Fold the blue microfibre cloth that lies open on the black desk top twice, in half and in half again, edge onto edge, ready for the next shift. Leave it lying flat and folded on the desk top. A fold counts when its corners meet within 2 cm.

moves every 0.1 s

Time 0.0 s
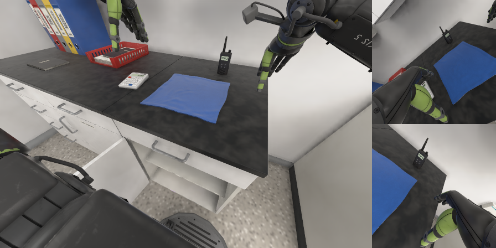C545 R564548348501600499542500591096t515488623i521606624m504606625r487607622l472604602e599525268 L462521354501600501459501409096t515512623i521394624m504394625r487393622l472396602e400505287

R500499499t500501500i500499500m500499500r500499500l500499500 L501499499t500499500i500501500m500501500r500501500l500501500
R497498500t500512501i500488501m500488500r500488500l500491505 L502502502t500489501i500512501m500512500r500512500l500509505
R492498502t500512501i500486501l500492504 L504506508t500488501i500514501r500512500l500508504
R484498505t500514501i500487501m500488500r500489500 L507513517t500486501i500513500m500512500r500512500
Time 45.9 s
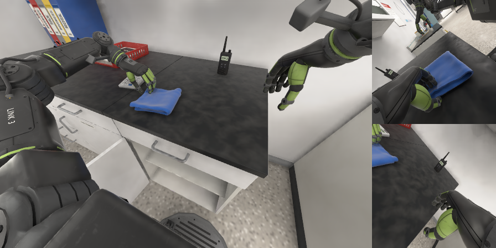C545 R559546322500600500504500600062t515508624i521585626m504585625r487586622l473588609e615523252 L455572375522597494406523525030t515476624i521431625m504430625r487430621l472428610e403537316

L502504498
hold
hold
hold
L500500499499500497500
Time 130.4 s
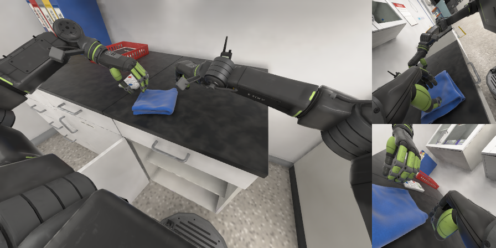C545 R493563368470585544451447569000t521544580i517548624m506543575r490540566l478539560e581540283 L458558352528596498404529508031t515476624i521430625m504430625r488430622l472428609e388545296

L511500508500501503500
L507500505500500502500
L504500502501500501500
hold
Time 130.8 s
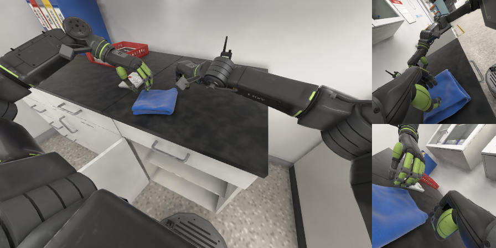C545 R491563370470585543451447569000t521544580i517548624m506543575r490540566l478539560e579540286 L458559357526597498404526508031t515476624i521430625m504430625r488430622l472428609e388541301

hold
hold
L499498503500500502500
L497498509500499503500
L495498516500499505500
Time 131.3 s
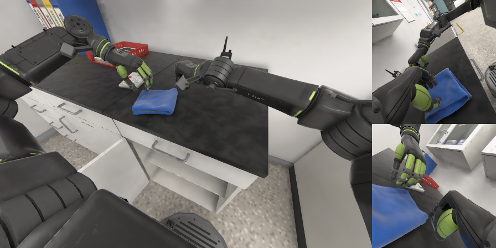C545 R493563368470585544451447569000t521544580i517548624m506543575r490540566l478539560e581540283 L460558356524597498403524508031t515476624i521430625m504430625r488430622l472428609e391539300

L493499522501498507500
L493502525501498508500
L493505526501498508500e517488516
L495509523501498508500e516492515
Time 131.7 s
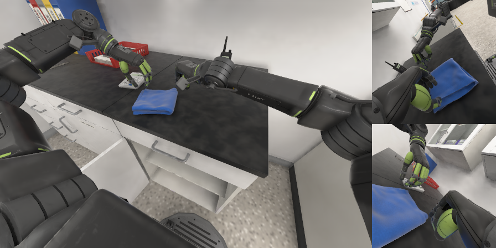C545 R491563370470585544451447569000t521544580i517548624m506543575r490540566l478539560e579540286 L454560370513599499401513505031t515476624i521430625m504430625r488430622l472428609e396533308

L496513518501499508500
L497513511501499506500
L499511504501499504500
L500509500
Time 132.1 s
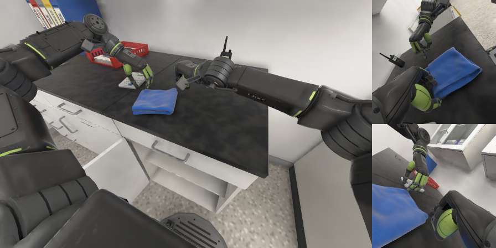C545 R491563370470585543451447569000t521544580i517548624m506543575r490540566l478539560e579540286 L452566375504600500400504503031t515476624i521430625m504430625r488430622l472428609e400532311

L500509499
L499508499
L498505499
L497502499
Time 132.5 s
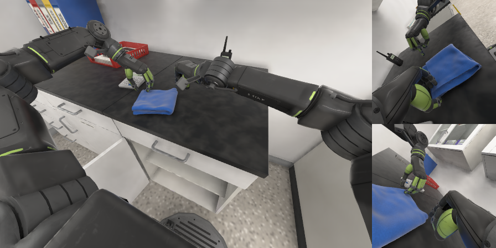C545 R491563370470585543451447569000t521544580i517548624m506543575r490540566l478539560e579540286 L451570376504600500400504503031t515476624i521430625m504430625r488430622l472428609e399533311

L496500500
L496499500
L496499499
L497499499
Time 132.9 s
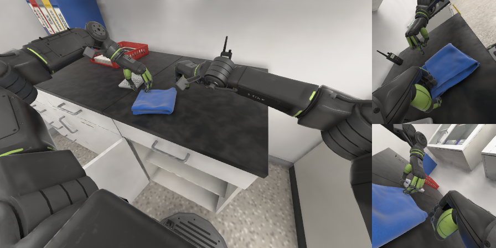C545 R491563370470585543451447569000t521544580i517548624m506543575r490540566l478539560e579540286 L449570376504600500400504503031t515476624i521430625m504430625r488430622l472428609e399533311

L499497499
L500493498500500499500
L501489496500500498500
L502484491500501497500
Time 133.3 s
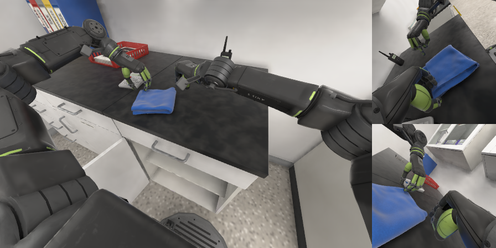C545 R491563370470585543451447569000t521544580i517548624m506543575r490540566l478539560e579540286 L449568376505600500400505503031t515476624i521430625m504430625r488430622l472428609e398533311

L505480486499501495500
L507480481499501494500
L508484478500502494500
L509487475500502493500
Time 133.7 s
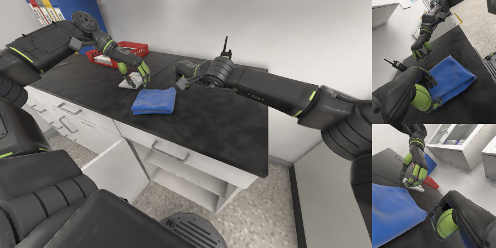C545 R491563370470585543451447569000t521544580i517548624m506543575r490540566l478539560e579540286 L452561369513599499401513505031t515476624i521430625m504430625r488430622l472428609e394534307

L509490474499501493500
L508493474499501494500
L507496475500502494500
L505498480500501495500
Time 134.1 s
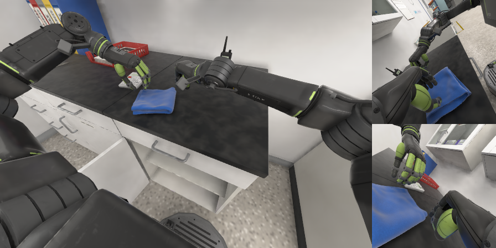C545 R491563370470585543451447569000t521544580i517548624m506543575r490540566l478539560e579540286 L456558358523597499403523507031t515476624i521430625m504430625r488430622l472428609e389540302

L503500487499501497500
L502500493
hold
hold
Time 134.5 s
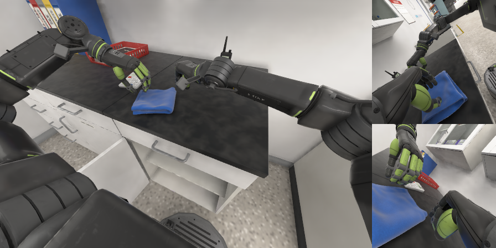C545 R494563368470585544451447569000t521544580i517548624m506543575r490540566l478539560e581540283 L459558352526597497404526508031t515476624i521430625m504430625r488430622l472428609e389542298

hold
L503499506
L506498514501499502500
L510498525501499504500
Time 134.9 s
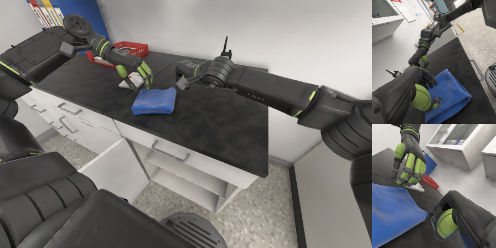C545 R493563368470585544451447569000t521544580i517548624m506543575r490540566l478539560e581540283 L460558356525597498403525508031t515476624i521430625m504430625r488430622l472428609e391539300

L513498534501499505500
L515499539500498505500
L515500541501498505500
L515502541501498505500
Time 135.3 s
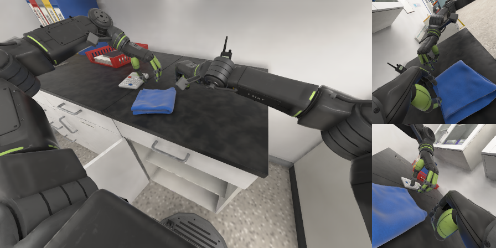C545 R491563370470585543451447569000t521544580i517548624m506543575r490540566l478539560e579540286 L464559377516599498401516505031t515476624i521430625m504430625r488430622l472428609e403529313

L515503541501498506500
L514504539501499506500
L514504536501499505500
L511503528501499504500
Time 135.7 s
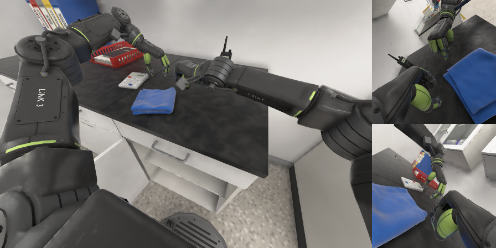C545 R491563370470585543451447569000t521544580i517548624m506543575r490540566l478539560e579540286 L470561394509600499400509504031t515476624i521430625m504430625r488430622l472428609e424526326

L508502518
L503500508501499501500
hold
hold
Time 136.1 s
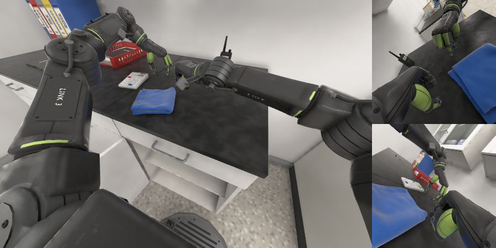C545 R491563370470585544451447569000t521544580i517548624m506543575r490540566l478539560e579540285 L470562397507600499400507503031t515476624i521430625m504430625r488430622l472428609e433528330

hold
R503492497500501500500 L500494499501499500500
R507483495499502500500 L499489499501497500500
R514474489499503499500 L497481498500495499500
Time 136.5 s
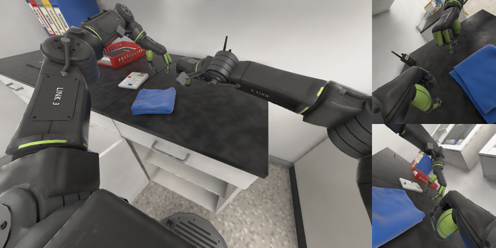C545 R493559369471585543452448571000t521544580i517548624m506543575r490540566l478539560e580538285 L470559398508600500400508500031t515476624i521430625m504430625r488430622l472428609e433527329

R520469483498504499500 L495476497500494499500
R525469478498505499500 L493473497500493499500
R529474474498505499500 L490473497500492499500
R531479472498505499500 L488474496501492499500
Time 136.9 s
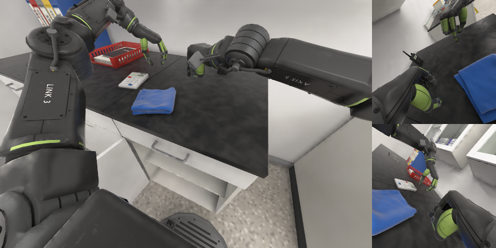C545 R505547360475587543457450575000t521544580i517548624m506543575r490540566l478539560e589529278 L466548397509600501401509489031t515476624i521430625m504430625r488430622l472428609e431523327

R533483471498505499500 L485476495501493499500
R533487469497505499500 L482478495500493499500
R534489468497505499500 L480480494500492499500
R534492468497505498500 L479482493500492498500
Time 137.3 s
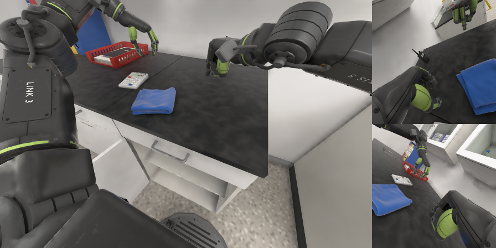C545 R520542347480588542463453580000t521544580i517548624m506543575r490540566l478539560e602525268 L458539396511599503403511478031t515476624i521430625m504430625r488430622l472428609e426519323

R533494467497505498500 L478483493500493498500
R532496468498505499500 L477486493501493499500
R531497471498504499500 L479489493501493499500
R524498477498503499500 L483492493500495499500
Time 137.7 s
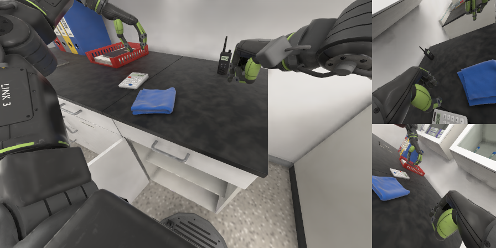C545 R532540335484590541467456583000t521544580i517548624m506543575r490540566l478539560e613524255 L449534394513599505406514469031t515476624i521430625m504430625r488430622l472428609e417517319

R516498485498502499500 L488494495500497500500
R509499493 L494497498500498500500
R503499497
hold
hold
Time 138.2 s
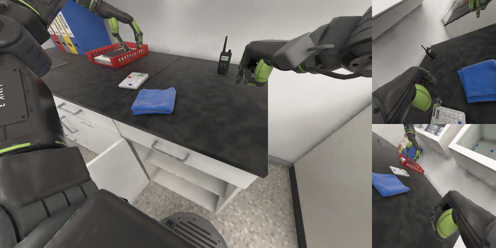C545 R536540332486591540468458585000t521544580i517548624m506543575r490540566l478539560e615524251 L446533393513599505407514465031t515476624i521430625m504430625r488430622l472428609e415517317

hold
hold
L501498498
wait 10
L501498498
hold
hold
L500499498
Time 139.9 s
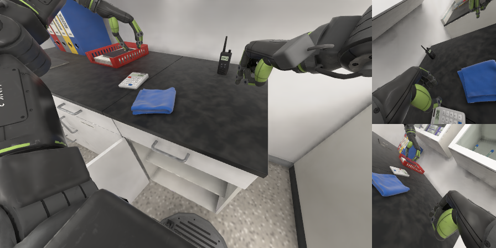C545 R536540332486591540468458585000t521544580i517548624m506543575r490540566l478539560e615524251 L446532393513599505407514465031t515476624i521430625m504430625r488430622l472428609e415517317

done
